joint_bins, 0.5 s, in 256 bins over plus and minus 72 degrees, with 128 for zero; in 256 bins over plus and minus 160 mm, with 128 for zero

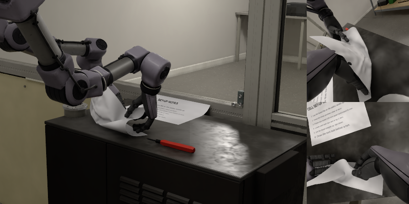R joints 28 -4 74 20 -93 54, 561 -122 44, -29 75 -59, 61 -32 -72, 12, tips 20 39 125, 21 53 123, 5 80 125, -14 79 122, -35 79 110. L joints 49 -14 33 29 -83 -91, 583 18 13, -1 -2 -100, 15 99 -2, 96, tips 11 10 123, 26 -104 125, 5 -105 125, -16 -104 122, -39 -100 105. Torso joints 574. Base. Camera -658 -1195 515, 76 60 -25, 63 -78 1

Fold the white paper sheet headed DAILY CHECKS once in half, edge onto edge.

118 132 153 141 131 106 0 128 128 128 128 128 128 128 128 128 128 128 128 128 128 128 128 128 128 128 128 128 255 128 128 128 128 128 128 128 128 128 128 128 128 128 128 128 128 128 128 128
